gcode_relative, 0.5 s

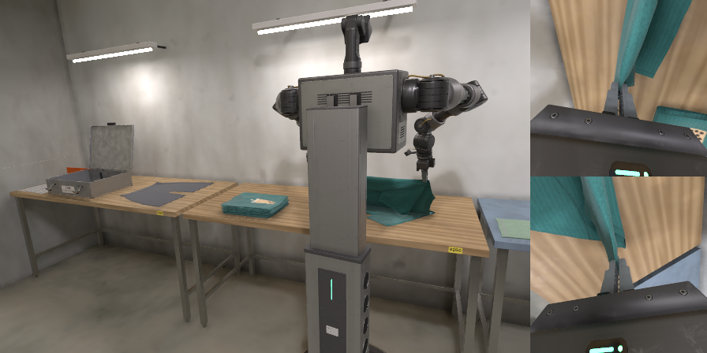R 603 -187 206, 29 -2 -96, 95 -9 29, 4. L 661 423 206, 28 -2 -96, -95 9 -29, 5. Base. Camera -1199 -413 646, 82 53 -23, 54 -84 -6

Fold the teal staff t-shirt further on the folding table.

T1 G91 G1 X-45.0 Y5.2 Z-43.2 A-0.2 B-2.0 C0.0 S6.3
T2 G91 G1 X-45.5 Y5.3 Z-43.1 A-0.4 B-2.2 C0.1 S0.0
